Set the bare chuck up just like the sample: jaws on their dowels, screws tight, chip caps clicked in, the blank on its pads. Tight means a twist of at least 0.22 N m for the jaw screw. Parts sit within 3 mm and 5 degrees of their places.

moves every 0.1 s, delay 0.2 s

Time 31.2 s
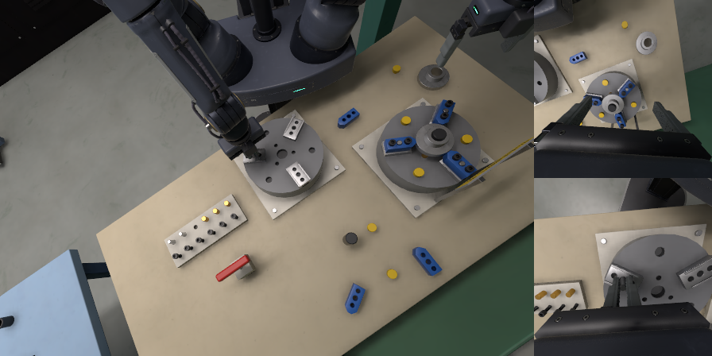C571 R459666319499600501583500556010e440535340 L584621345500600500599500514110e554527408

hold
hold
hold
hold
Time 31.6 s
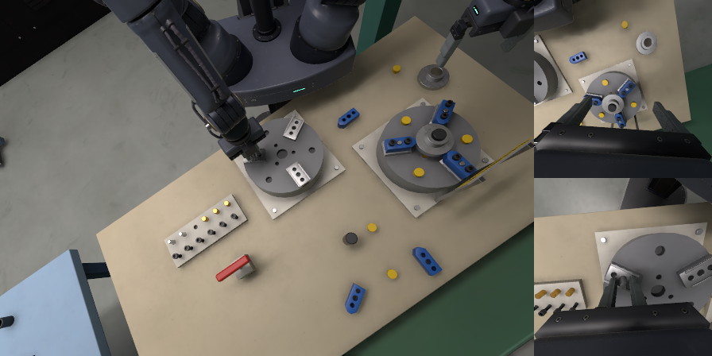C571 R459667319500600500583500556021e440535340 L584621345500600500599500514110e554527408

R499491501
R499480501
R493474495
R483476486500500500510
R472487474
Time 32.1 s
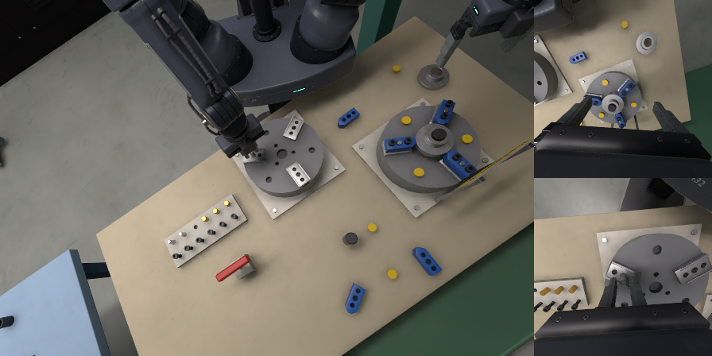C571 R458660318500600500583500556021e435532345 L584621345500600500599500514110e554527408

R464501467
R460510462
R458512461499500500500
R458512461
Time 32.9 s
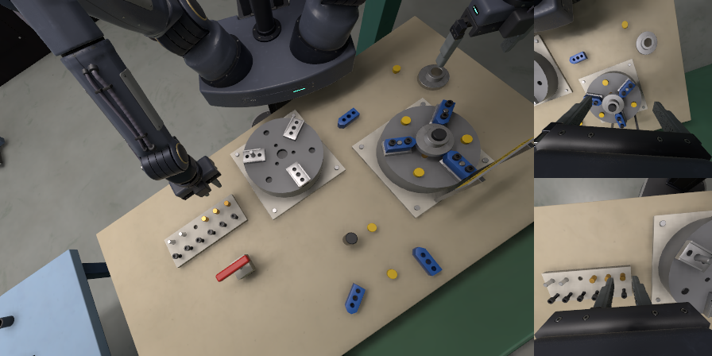C571 R428664288500600500583500556031e416541331 L584621345500600500599500514110e554527408

R458512461
R458512461499501500500
R459512461
R467520469499500500500
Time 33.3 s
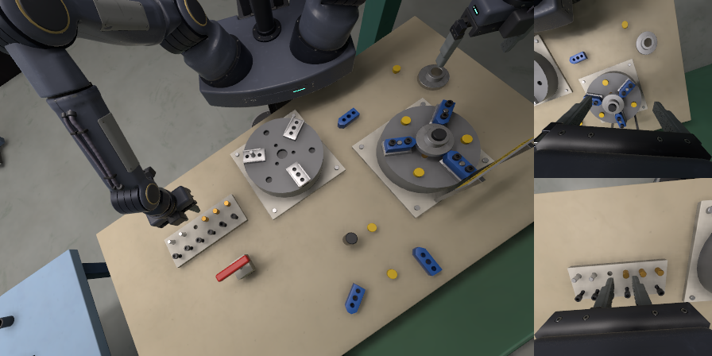C571 R411669272500600500583500556031e408551323 L584621345500600500599500514110e554527408

R480532482
R492534493499500500500
R498526498
R500514501
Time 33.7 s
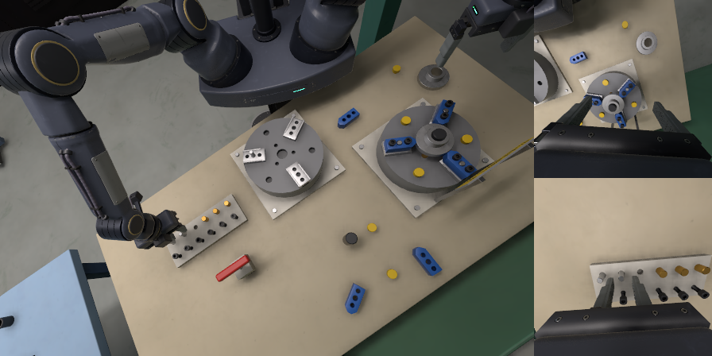C571 R401681263501600500583500556031e403563315 L584621345500600500599500514110e554527408

R500506501
hold
hold
hold
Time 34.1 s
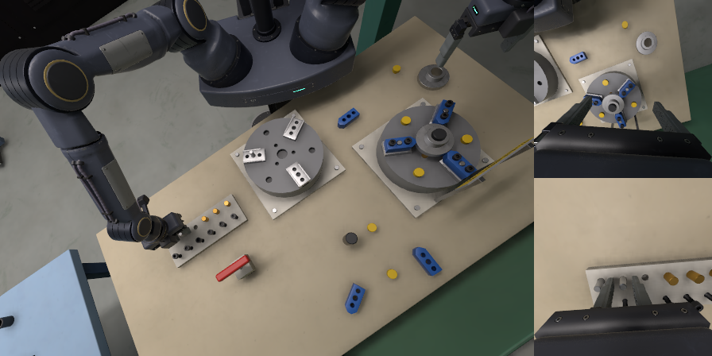C571 R401685263500600499583500556031e403566313 L584621345500600500599500514110e554527409

hold
hold
R501499502
hold
hold
R500499501500500500468
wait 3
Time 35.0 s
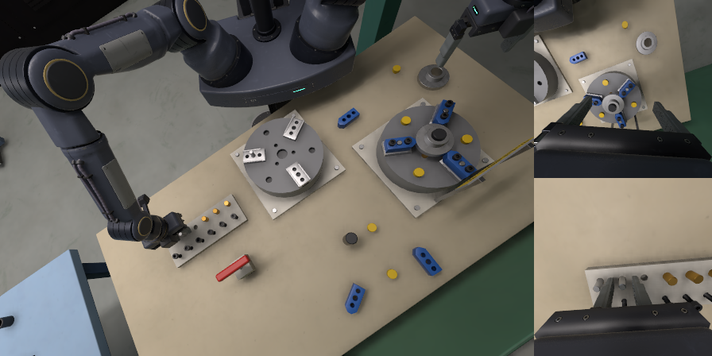C571 R401684263500600499583500556031e403565313 L584621345500600500599500514110e554527408

hold
hold
hold
R501492501
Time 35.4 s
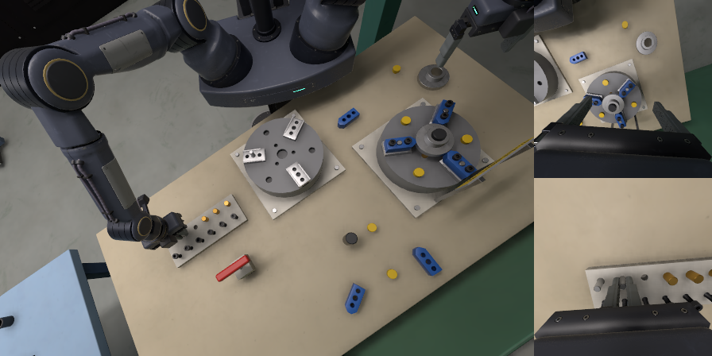C571 R401684263500600499583500556011e403565313 L584621345500600500599500514110e554527408

R501480501
R508469504
R519465509
R533471515
R545480521
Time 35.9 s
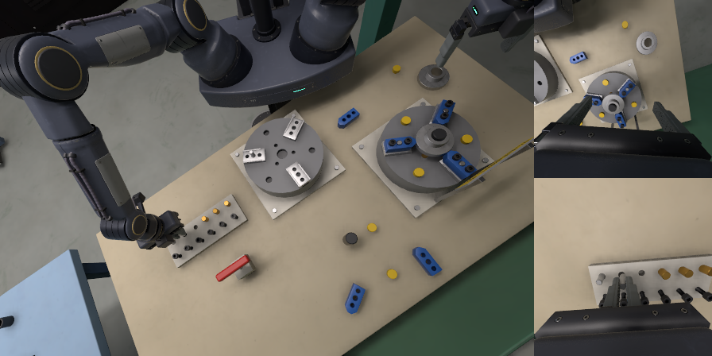C571 R403676264500600499583500556010e405557318 L583621345500600500599500514110e554527409

R551488523
R553489524
R553489524
R554488525
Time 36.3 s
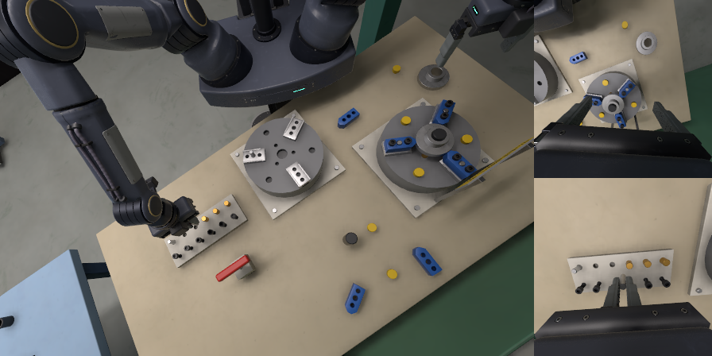C571 R422668272500600499583501556010e415549323 L584621345500600500599500514110e554527408

R554488524
R553489524
R552490524
R553489525
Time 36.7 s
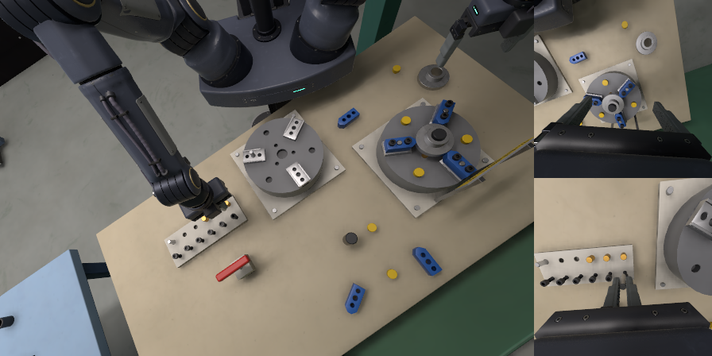C571 R444663281500600499583501556010e427543328 L584621345500600500599500514110e554527408

R553489525e532493514
R552489524e532495514
R553489524e530496514
R553489524e528498514
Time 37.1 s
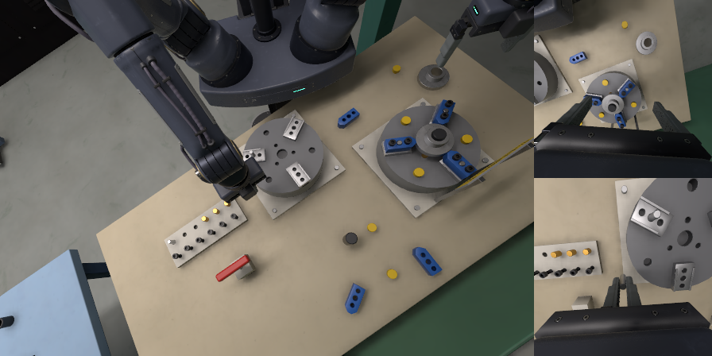C571 R467659291500600499583501556010e440539334 L584621345500600500599500514110e554527408

R548495522e528502511
R539505518e527507505
R525513512e522509498
R510517506e514510494
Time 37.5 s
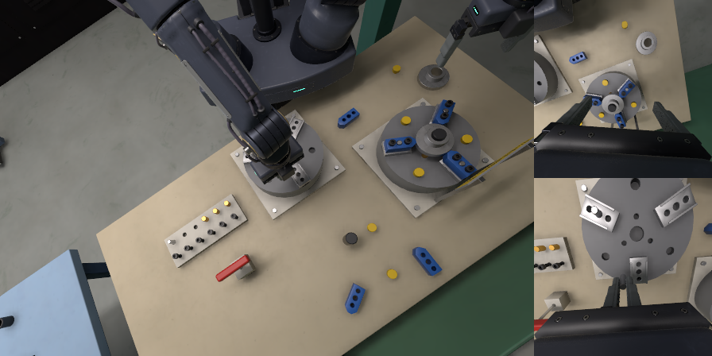C571 R488657300500600499583501555010e452540338 L584621345500600500599500514110e554528408

R501514502e507508494
Re502504496
hold
hold
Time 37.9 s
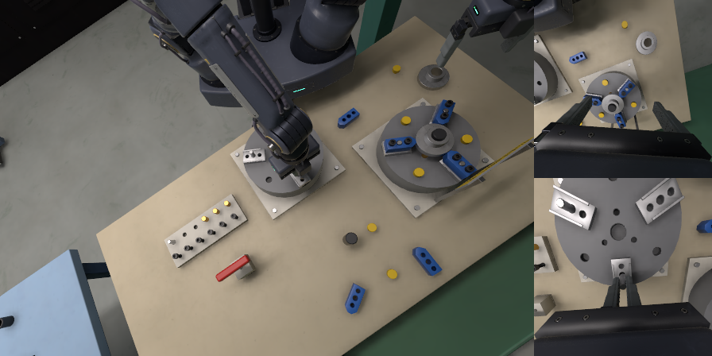C571 R493663302500600499583500556010e456543336 L584621345500600500599500514110e554527408

hold
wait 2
R498500500
hold
hold
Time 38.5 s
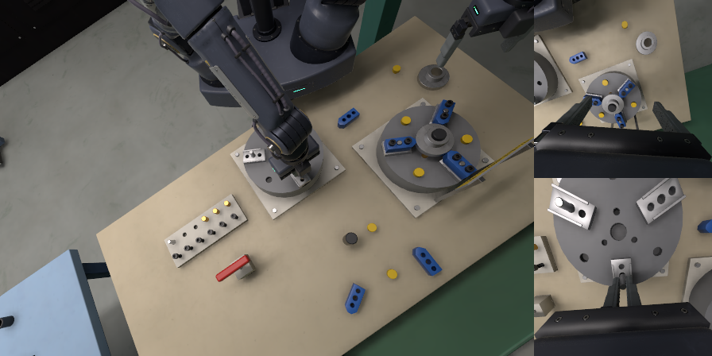C571 R492663302501600499583500556010e456543336 L584621345500600500599500514110e554527408

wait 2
R498500501
R498501501
R498503501
R499504501
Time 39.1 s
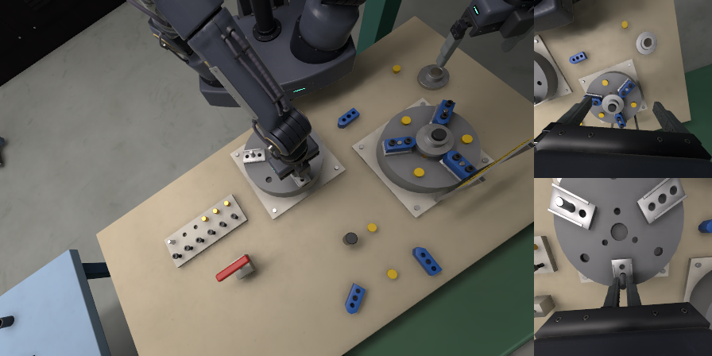C571 R492663302501600499583500556010e456543336 L584621345500600500599500514110e554527408

R499504501
R499505501
R498505501
R498505501
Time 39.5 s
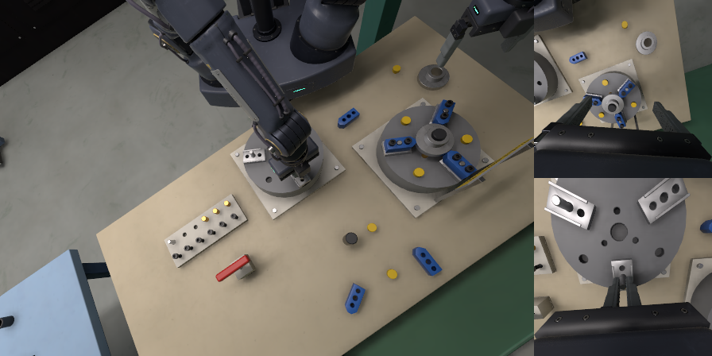C571 R492665302501600499583500556010e457544335 L584621345500600500599500514110e554527408

R498505501
R499504501
hold
R499499501
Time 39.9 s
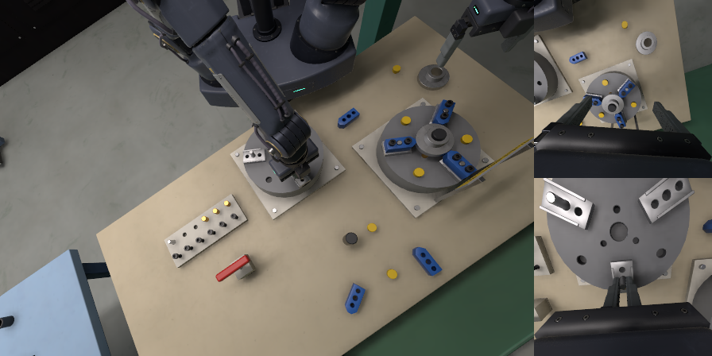C571 R492666302501600499583500556010e457545335 L584621345500600500599500514110e554527408

hold
hold
hold
hold
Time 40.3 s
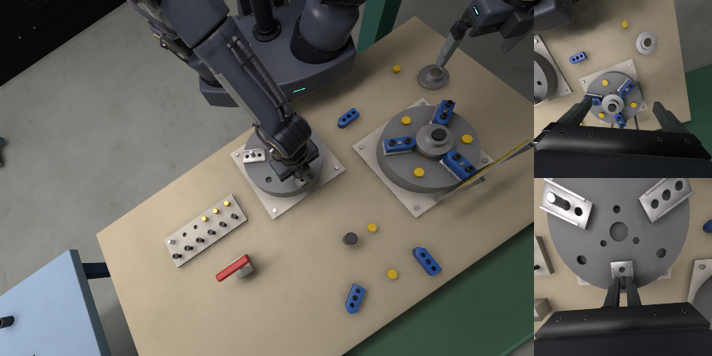C571 R492666302501600499583500556010e458545335 L584621345500600500599500514110e554527408

hold
R498499500501500500511
hold
R498500501500500500500
hold
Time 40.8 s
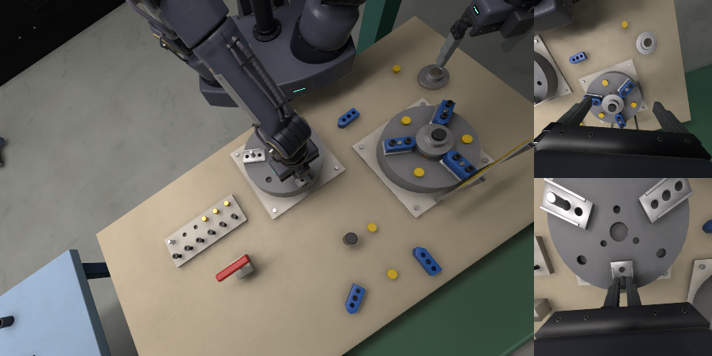C571 R492666302501600499583500556010e457545334 L584621345500600500599500514110e554527408

hold
hold
R500496500
R500485501
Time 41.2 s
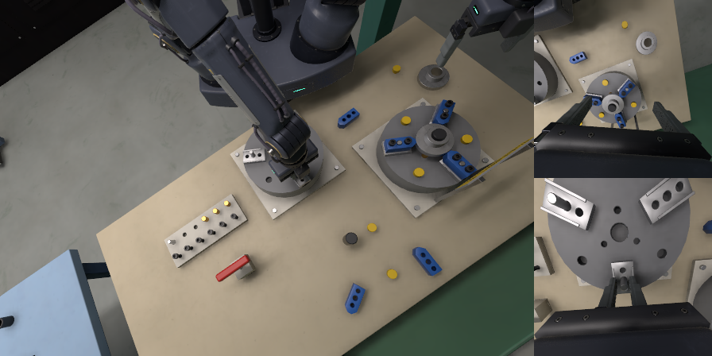C571 R492667302501600499583500556021e457545334 L584621345500600500599500514110e554527408

R496476499
R487473495500501500500
R475478490500503500510
R462490484500504500500
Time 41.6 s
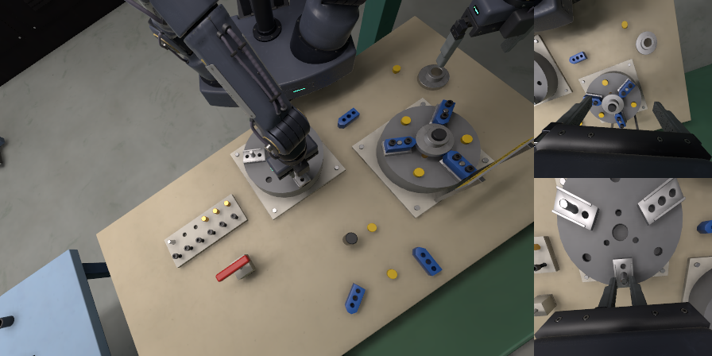C571 R490659301501600499583500555021e453541337 L584621345500600500599500514110e554527408

R452502479500503500500
R449508478501503500500
R449509478500504500500
R449508478500504500500
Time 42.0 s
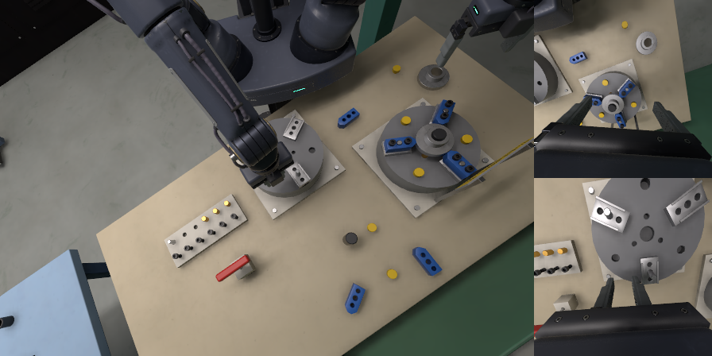C571 R475657295501600499586500552031e444539336 L584621345500600500599500514110e554527408

R450508479500503500500
R449508478500503500500
R449508478500504500500
R449508478500504500500
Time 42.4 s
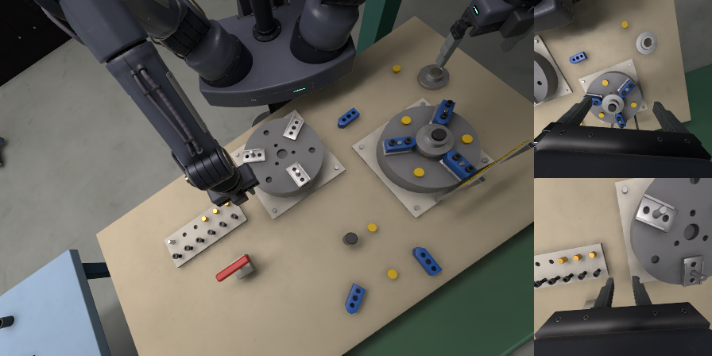C571 R454661285501600500588499547031e433541330 L584621345500600500599500514110e554527408

R450508478500504501500
R450509478500503501500
R451508478499503500500
R451508478499504500500
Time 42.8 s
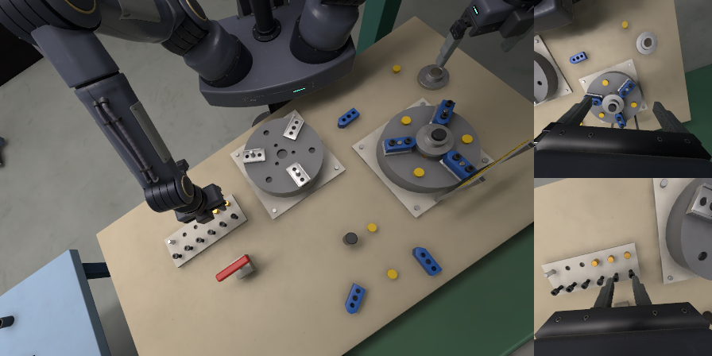C571 R431665275500600501591499542031e420547324 L584621345500600500599500514110e554527408

R450508478500504500500
R450509479500503500500
R449509478500503500500
R450510479500504501500
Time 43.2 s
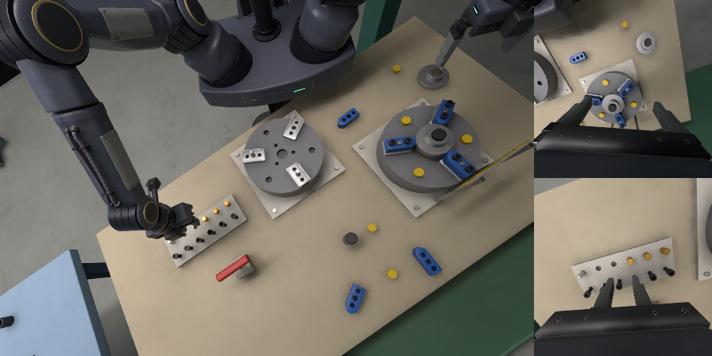C571 R410669265501600501593499537031e409554319 L584621345500600500599500514110e554527408

R456514481
R472525488499502500500
R487532495499502500500
R496529499
